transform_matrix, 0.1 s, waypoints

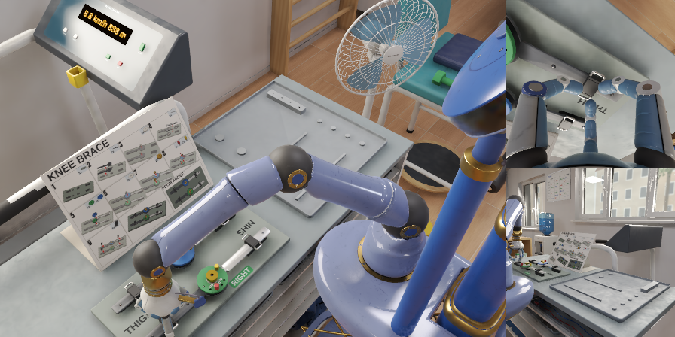R 371 485 54, 0 -1 -100, 4 100 -1, 27, tips 0 -21 132, 19 11 133, -19 11 133. Base. Camera -133 784 1138, 44 -53 -72, -76 -65 1
matrix: -0.999 0.041 0.000 0.371 0.041 0.999 -0.006 0.485 -0.001 -0.006 -1.000 0.054; gripper: 0.027; thumb: 0.000 -0.021 0.132; index: 0.019 0.011 0.133; middle: -0.019 0.011 0.133
base: 0.000 0.000 0.000

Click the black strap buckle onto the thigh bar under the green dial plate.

matrix: -0.999 0.047 0.000 0.371 0.047 0.999 0.000 0.485 0.000 0.000 -1.000 0.053; gripper: 0.014; thumb: 0.000 -0.016 0.132; index: 0.014 0.008 0.133; middle: -0.014 0.008 0.133
